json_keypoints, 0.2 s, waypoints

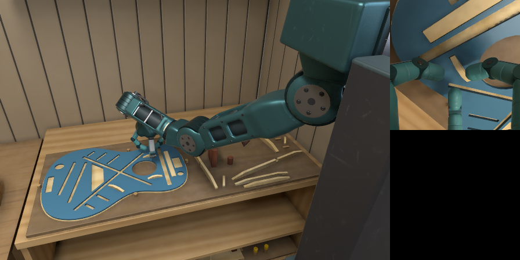R 560 275 38, 8 1 -100, -49 87 -3, 30, tips 0 -23 136, 20 12 136, -20 11 136. Base. Camera -330 361 665, 82 -24 -52, -28 -96 0
{"arm": {"points": [549.5, 273.7, 157.6, 571.8, 253.7, 38.8, 547.5, 296.9, 37.3], "thumb": [0.0, -23.1, 135.9], "index": [20.1, 11.6, 136.4], "middle": [-19.9, 11.5, 136.4]}, "base": [0.0, 0.0, 0.000]}

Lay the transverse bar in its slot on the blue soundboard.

{"arm": {"points": [552.2, 237.4, 179.6, 572.4, 216.5, 60.5, 549.5, 260.7, 59.3], "thumb": [0.0, -22.6, 135.9], "index": [20.2, 11.7, 136.3], "middle": [-20.1, 11.7, 136.5]}, "base": [-0.2, 0.0, 0.000]}
